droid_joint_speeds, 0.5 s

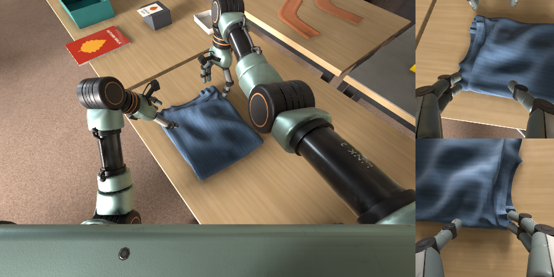R joints 65 -18 33 0 -105 -23, 628 -30 885, -15 10 -98, 77 64 -5, 81, tips 0 -50 145, 12 48 146, -12 48 146. L joints 10 -4 123 19 -107 50, 498 137 886, 39 -37 -84, -75 -66 -6, 82, tips 0 50 146, 12 -48 146, -12 -49 147. Torso joints 652. Base. Head 0 60. Camera 116 -2 1396, 50 0 -87, 0 -100 0

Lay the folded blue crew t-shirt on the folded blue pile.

[-0.09, -0.01, 0.19, -0.03, -0.09, -0.01, 0.35, 0.000, 0.000, 0.000, 0.000, 0.000, 0.000, 0.000, 0.000, 0.000, -0.02, -0.04, 0.06, -0.04, -0.03, -0.02, 0.35, 0.000, 0.000, 0.000, 0.000, 0.000, 0.000, 0.000, 0.000, 0.000, 0.000, 0.109, 0.082, -0.058, 0.00, 0.00]
